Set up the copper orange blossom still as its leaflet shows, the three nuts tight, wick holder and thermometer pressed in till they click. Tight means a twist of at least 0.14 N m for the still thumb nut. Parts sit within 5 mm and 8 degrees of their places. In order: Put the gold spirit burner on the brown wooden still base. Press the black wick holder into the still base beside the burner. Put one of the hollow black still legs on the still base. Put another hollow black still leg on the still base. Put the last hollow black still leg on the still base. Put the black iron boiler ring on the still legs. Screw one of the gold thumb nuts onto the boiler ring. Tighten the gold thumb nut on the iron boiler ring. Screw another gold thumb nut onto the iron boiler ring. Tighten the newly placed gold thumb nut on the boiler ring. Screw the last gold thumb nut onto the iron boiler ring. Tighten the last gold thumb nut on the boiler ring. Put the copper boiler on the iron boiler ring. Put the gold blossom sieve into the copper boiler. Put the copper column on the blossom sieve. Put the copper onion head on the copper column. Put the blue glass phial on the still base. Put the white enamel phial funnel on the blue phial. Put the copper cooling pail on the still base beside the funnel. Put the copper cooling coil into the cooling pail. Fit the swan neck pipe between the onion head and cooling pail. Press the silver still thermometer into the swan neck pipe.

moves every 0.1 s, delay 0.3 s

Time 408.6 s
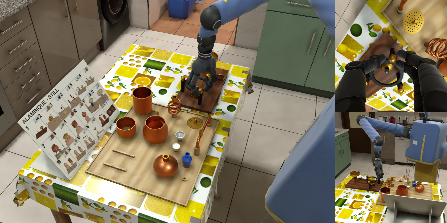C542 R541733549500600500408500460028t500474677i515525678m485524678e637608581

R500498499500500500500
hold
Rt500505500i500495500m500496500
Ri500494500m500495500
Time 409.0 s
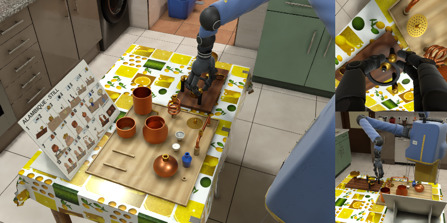C542 R541733549500600500414500450028t500474677i515525678m485524678e637608581

Rt500505500i500494500m500495500
Rt500505500i500494500m500495500
Rt500505500i500494500m500495500
Rt500505500i500494500m500495500
Rt500501500i500499500m500494500
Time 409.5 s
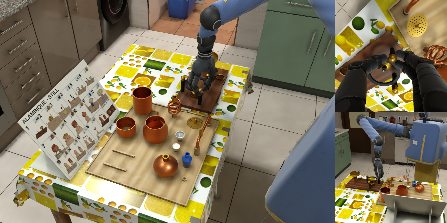C542 R541733549500600500414500450019t500479677i515520678m485520678e637608581

Rt500505498i500495498m500497499
Rt500512494i500490495m500492496
Rt500515493i500488494m500490495
Rt500514494i500489495
R500498498500501500500i500489496
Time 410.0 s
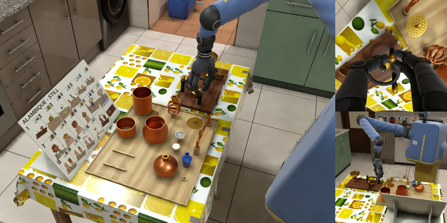C542 R541733549500600500414500450012t500482677i515516679m485516679e637608581

R500498498500506500500
R501498498500512500500
R501498498500515500500e501503501
R500498498500515500500m500490496e500502501
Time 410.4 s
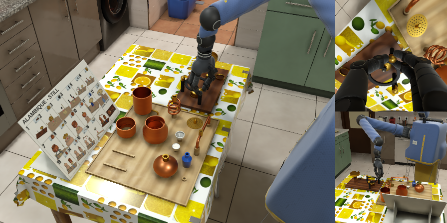C542 R541734549500600500413500450009t500484676i515515678m485515678e637608581

R500498498500515500500t500515494i500488496m500488496
R500498498500514500500t500517493i500488496m500486495
R500498499500509500500t500519492i500487495m500485494
hold
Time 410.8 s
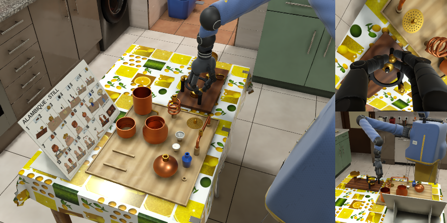C542 R541734549500600500405500469009t500484676i515514678m485516678e637609581

hold
Rm500484494
hold
hold
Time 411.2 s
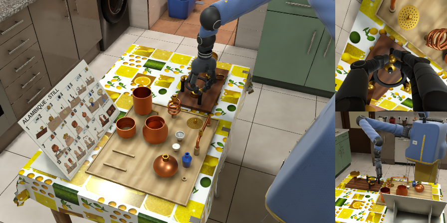C542 R541734548500600499402500482007t500484676i515513678m485516678e637610582

R500498498501507500500
R500497498501514500500
R500497498500516500500
R500498498500515500500e501502501
R500498499500515500500
R500498499500515500500
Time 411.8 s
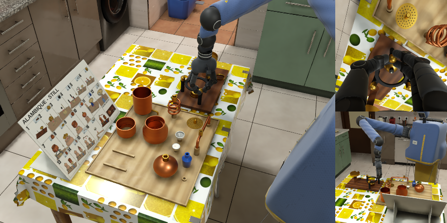C542 R541734548500600500400500491007t500485676i515512678m485515678e637611582

R500498500500510500500i500491496m500483493
R500498500
Rt500517492m500483493
hold
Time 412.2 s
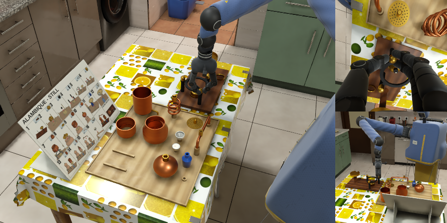C542 R541734548499600500401499514006t500485676i515510677m485516679e637612582

hold
Rt500509497i500497499m500491497
Rt500501500i500499500m500500501
Rt500499500i500502500m500502500
Rt500498499i500503499m500502499
Rt500497499i500504500m500503499
Rt500492500i500512501m500508500
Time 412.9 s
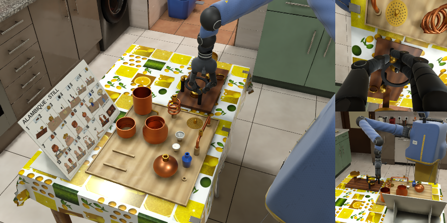C542 R541734548499600500401499517003t500486676i515508676m485515679e638612582

Rt500490500i500516502m500508500
Rt500493501i500516502m500505500
Ri500508501
Ri500501500
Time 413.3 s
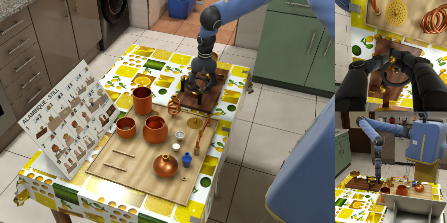C542 R541733548499600500401499517012t500481676i515513676m485519678e637612582

Ri500498500
hold
hold
R500496499
R500493498
